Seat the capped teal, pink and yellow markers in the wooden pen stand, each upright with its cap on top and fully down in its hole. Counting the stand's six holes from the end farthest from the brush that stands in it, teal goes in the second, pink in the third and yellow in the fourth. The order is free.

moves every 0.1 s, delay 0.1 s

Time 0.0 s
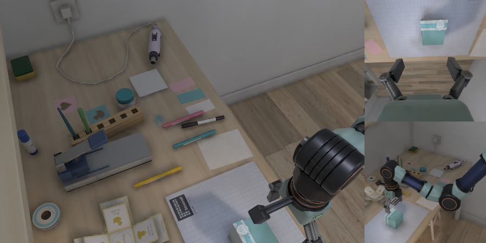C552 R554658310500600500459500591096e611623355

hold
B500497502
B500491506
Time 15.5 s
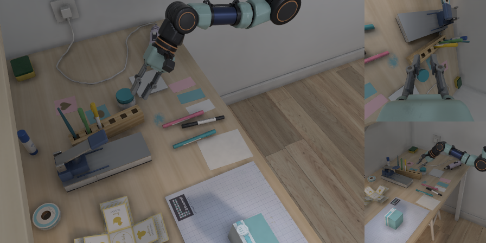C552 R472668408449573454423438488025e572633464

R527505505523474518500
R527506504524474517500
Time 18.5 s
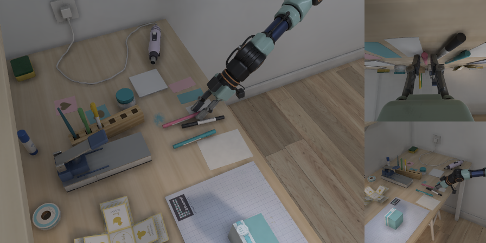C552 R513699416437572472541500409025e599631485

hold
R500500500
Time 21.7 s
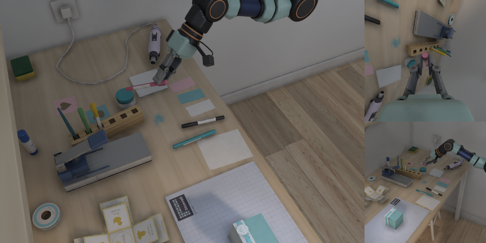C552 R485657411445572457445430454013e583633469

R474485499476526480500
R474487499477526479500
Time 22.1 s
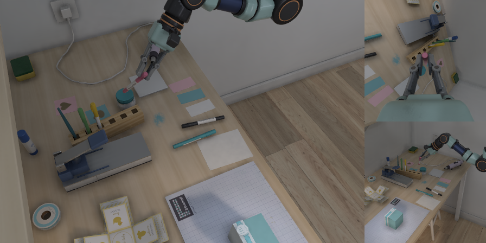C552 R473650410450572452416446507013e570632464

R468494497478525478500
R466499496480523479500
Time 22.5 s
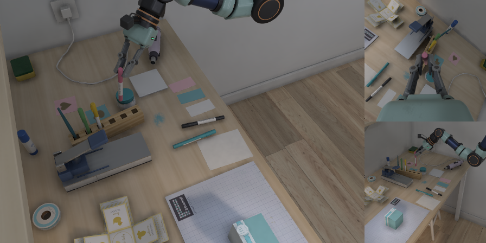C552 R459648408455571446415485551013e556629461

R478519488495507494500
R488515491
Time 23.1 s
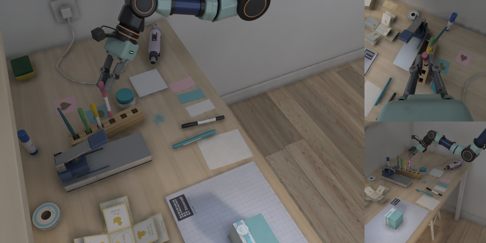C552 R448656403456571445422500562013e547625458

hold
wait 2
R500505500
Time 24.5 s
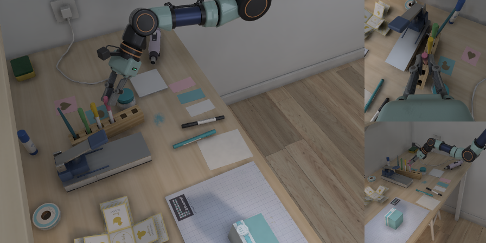C552 R448671403456571444421500562013e547625458

hold
hold
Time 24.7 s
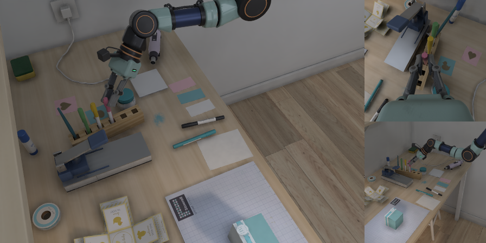C552 R448671403456570444421500562013e547625458

hold
R501502500500500499515
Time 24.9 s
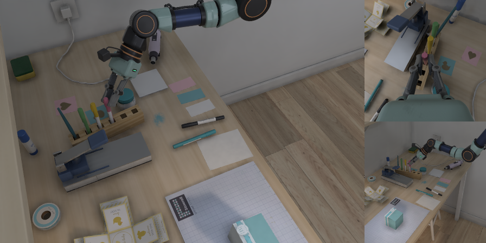C552 R448671403456570444421500562013e547625458

R501502500500500499508
R500501500500500500500
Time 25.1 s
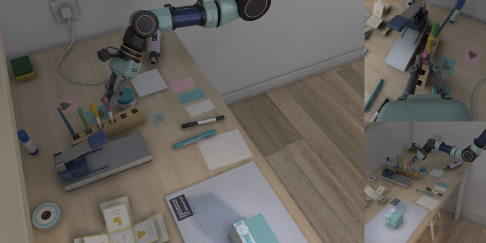C552 R449672403456571444421500562018e547625458

hold
hold
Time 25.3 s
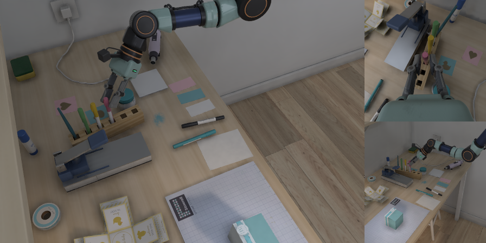C552 R448672403456570444421500562021e547625458

hold
R504495505
R509489509
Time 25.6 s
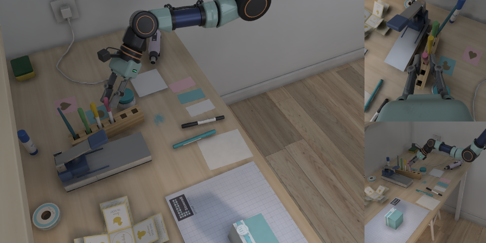C552 R448672403456570444421500562021e547625458

R519487509502498502500
R528488506505494505500
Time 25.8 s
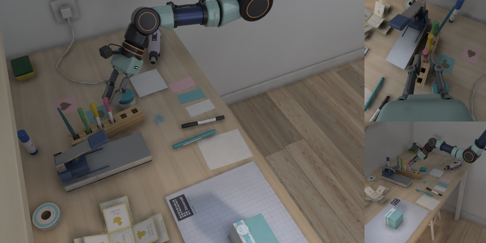C552 R450669405456570444422500562021e549626459

R535494501510488511500
R536499497515482516500
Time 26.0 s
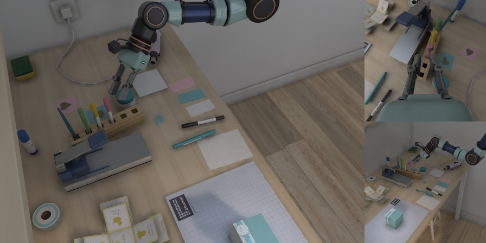C552 R457666407456571445419495559021e556629461

R535503494519477520500
R531504494521475521504
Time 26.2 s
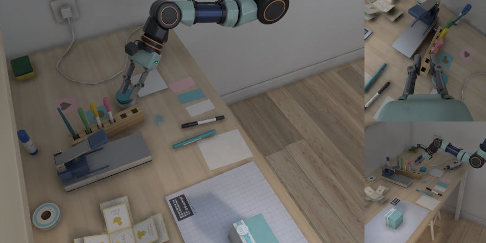C552 R464666406454572447414479547021e563631462

R529503495522475521500
R527503495521475520500
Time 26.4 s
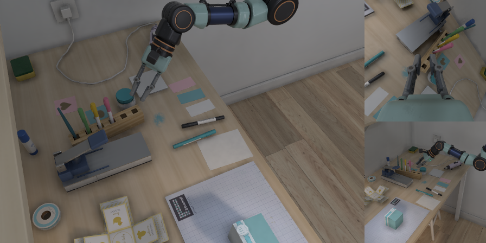C552 R472667405452572450412459524023e570632463

R527505495522474520500
R526505495522475519500
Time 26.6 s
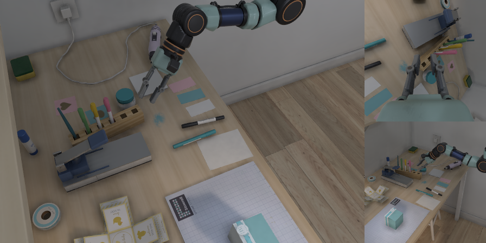C552 R478667404450573453418443499025e575633465

R526505495523475518500
R526505495523475518500
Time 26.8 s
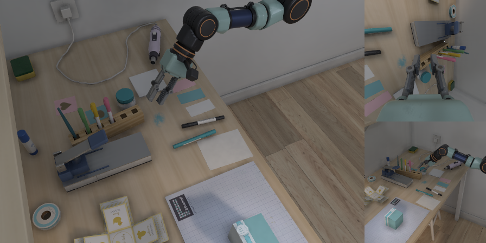C552 R484669403448573456430434474025e580633467

R526506495523475517500
R527507495524475517500
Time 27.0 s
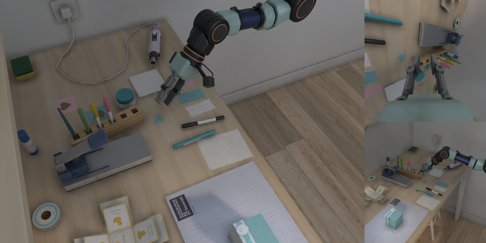C552 R489669402446573459447432450025e584633469

R526506495524475517500
R526507496524475516500
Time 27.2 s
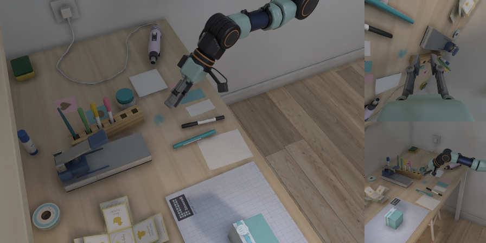C552 R495671401444573462467438429025e587633472

R526508496525475515500
R526510496525476514500
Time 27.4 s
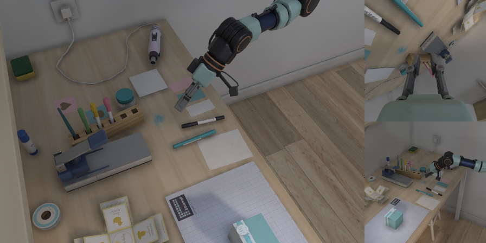C552 R501672400442573465490450414025e589633475

R529512495525476513500
R531516495523477512500
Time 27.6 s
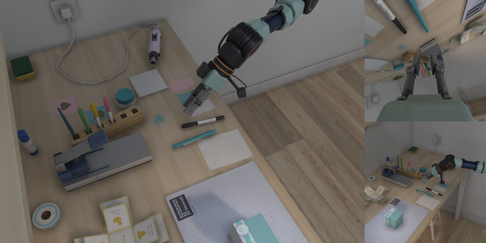C552 R507674399440573468512468406025e590633477

R530521495518482509500
R527525497512488506500
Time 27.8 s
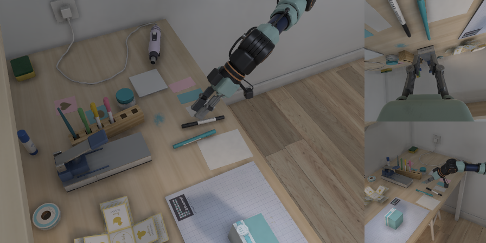C552 R514678398438573470530487406025e591632480

R517523498505495502500
R507518499501499500500
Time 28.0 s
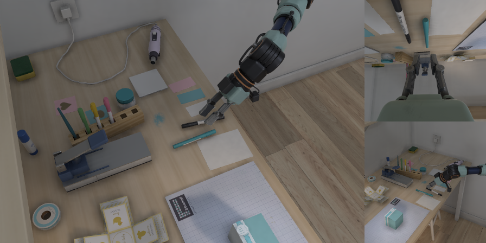C552 R520683397437572472540499408025e590632482

R502509499
R501503500
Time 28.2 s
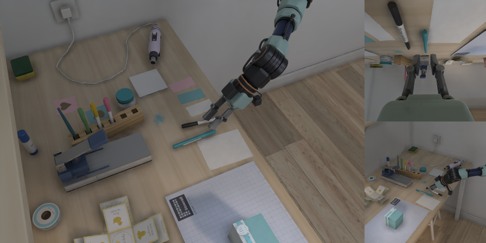C552 R522687397437572472541500409025e590632482

hold
hold
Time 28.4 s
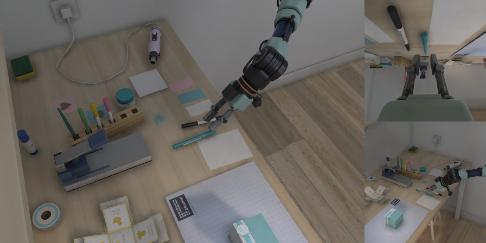C552 R522688397437572472541500409025e589632482

hold
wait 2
R500507500
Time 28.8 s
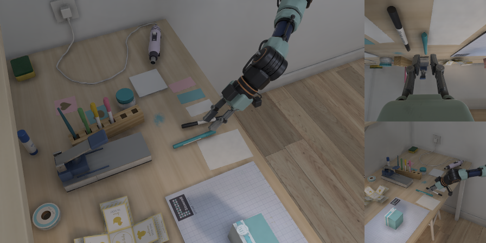C552 R522688397437572472541500409025e590632482

R500514500
R501518500
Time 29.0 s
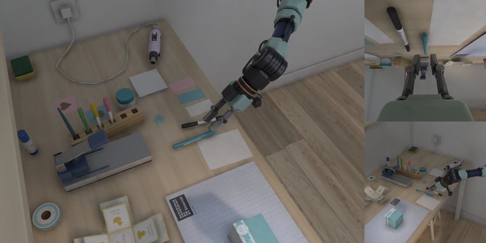C552 R522690397437572472541500409025e589632482

R501520500
R500518501
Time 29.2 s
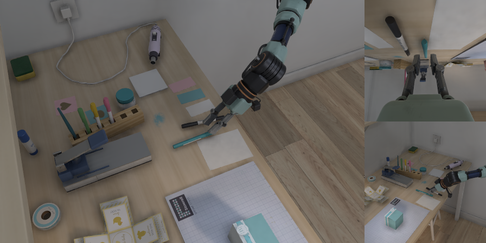C552 R522694397437572472541500409025e589632481

R500513501
R500506500
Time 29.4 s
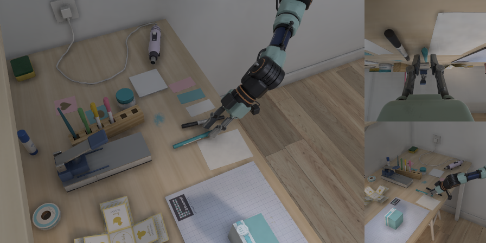C552 R522698397437572472541500409025e589633480

hold
hold
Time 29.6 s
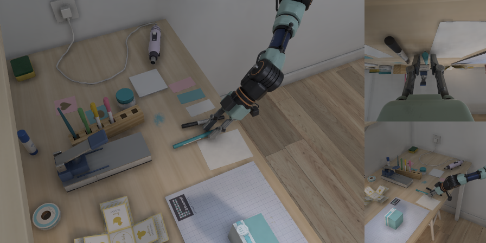C552 R522699397437572472541500409025e588633480

R501500500500499500475
hold
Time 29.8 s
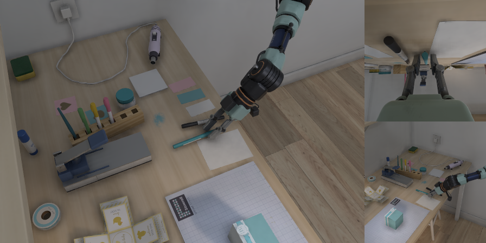C552 R522699397437572472541500409025e588633480

hold
hold
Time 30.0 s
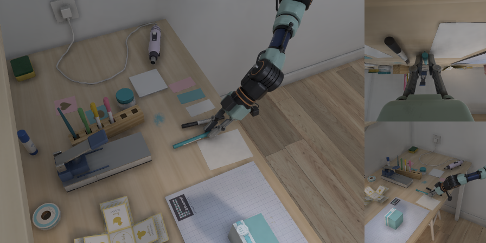C552 R522699397437572471541500409014e589633480

hold
hold
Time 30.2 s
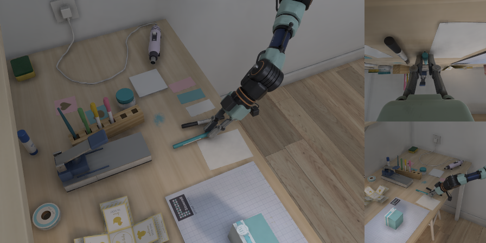C552 R522699397437572471542500409013e589633480

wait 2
R499492500
R499483500
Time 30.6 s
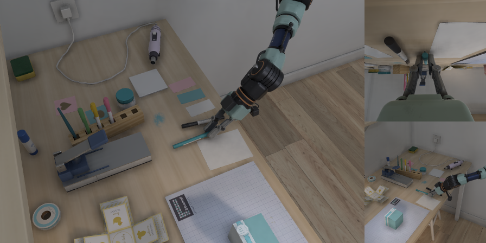C552 R522699397437572471542500409013e589633480

R500472500
R500465500
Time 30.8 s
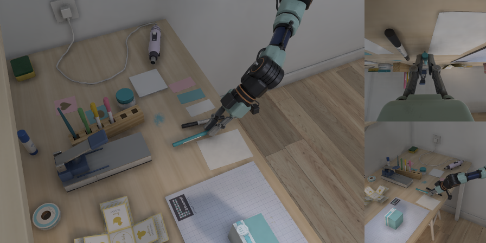C552 R522696397437572471542500409013e589632481

R500468500
R499478500
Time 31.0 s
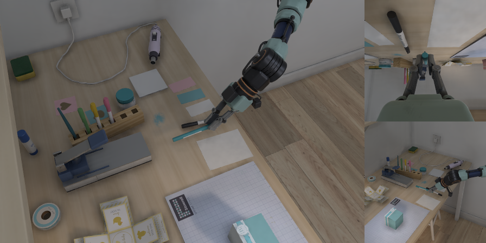C552 R522688397437572471542500409013e590632482

R500490500
R500497500
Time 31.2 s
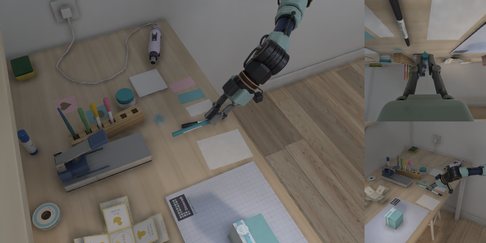C552 R522683397437572471542500409013e590632483

hold
hold
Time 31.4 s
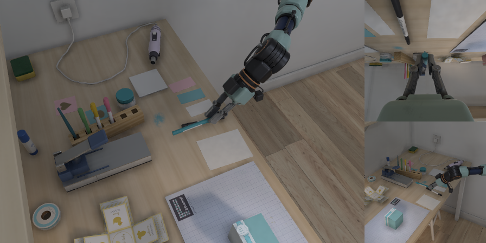C552 R522682397437572471541500409013e590632483

R495493500499501500500
R489486501498503499500
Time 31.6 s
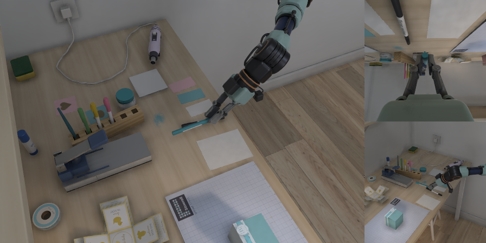C552 R522682397437572471541500409013e590632483

R482480501493507496500
R477476500487512494500
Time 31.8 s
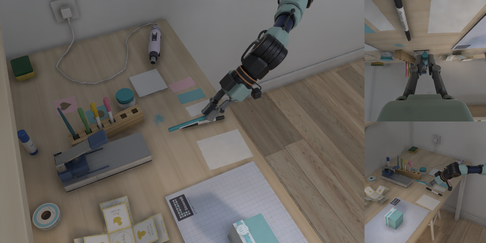C552 R519678397437573471538496408013e590632482

R473475500480519491500
R472476501475524488500
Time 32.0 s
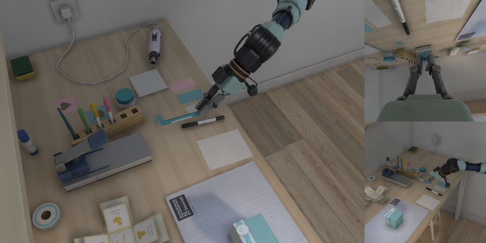C552 R514672397438573469528483405013e591632480

R474479502473526487500
R476481502473526486500
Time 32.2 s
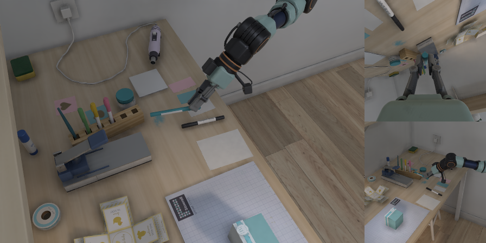C552 R507667397440572466506462408013e590633477

R476483503473526485500
R475483504473526484500
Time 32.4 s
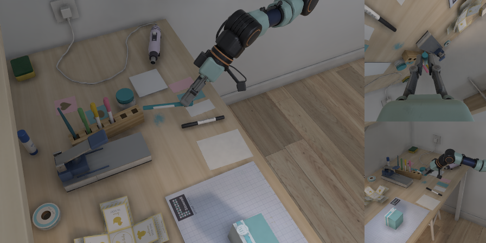C552 R502663398441572463483444419013e589633475

R476484505474526483500
R475484505475526482500
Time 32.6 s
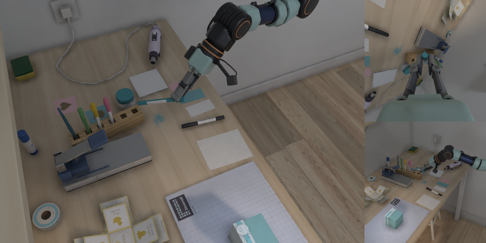C552 R497660399443571460461433437013e587633472

R475485506475526481500
R475487507476525481500
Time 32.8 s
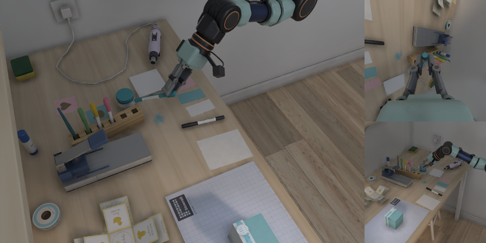C552 R491656400445571457440430461013e584633469

R474488508476525480500
R474488508476525479500
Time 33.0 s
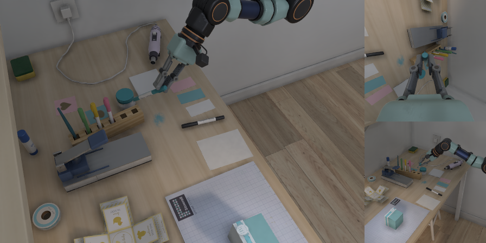C552 R485654402447571454425435487013e581633467

R474489510477526478500
R473491511478526477500
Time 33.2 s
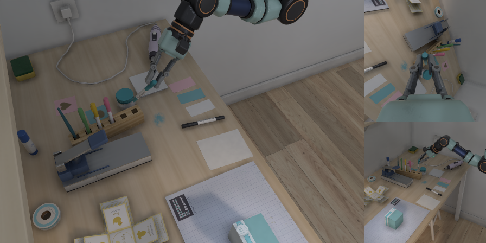C552 R480651404450571451415449513013e576633465

R470493512478525477500
R466496513480524478500
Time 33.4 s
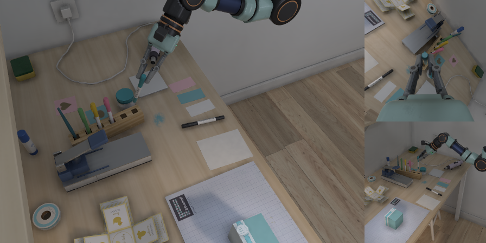C552 R473649406452571448413469538013e570632463

R466505510485518483500
R466514506490513488500
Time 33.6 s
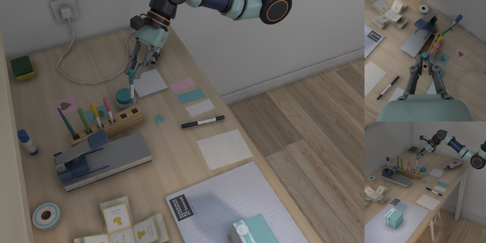C552 R466649409455571446417489555013e564631462

R476517501495506494500
R488514496499502499500
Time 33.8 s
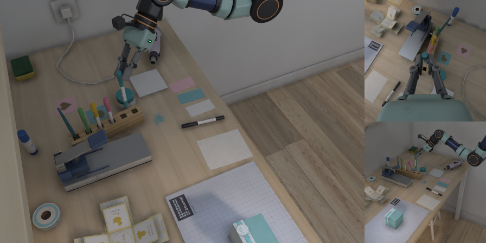C552 R459653410457571445421500561013e557629462

R496509496
R499503498
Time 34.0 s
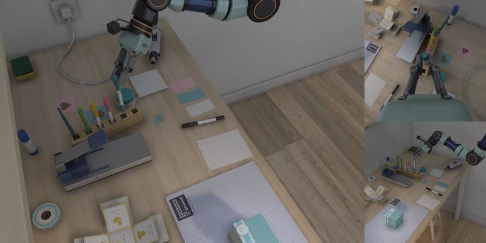C552 R457655409456571445422500562013e555628461

hold
hold
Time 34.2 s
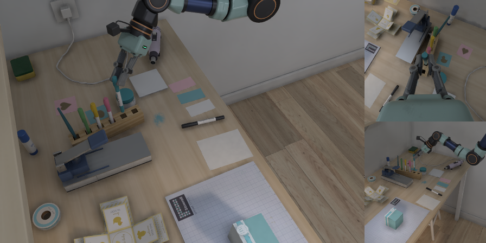C552 R456656409456571445422500562013e555628461

hold
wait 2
R500505499
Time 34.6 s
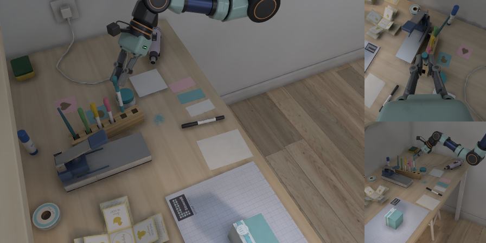C552 R457656409456571445422500562013e555628461

R499510499
R499513500
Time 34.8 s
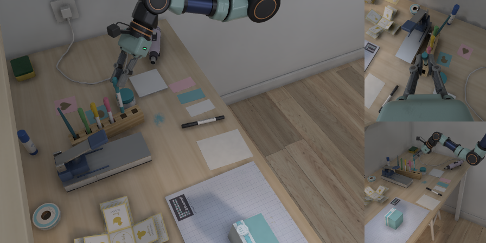C552 R456657408456571445422500562013e555628461

R500515500
R501517500
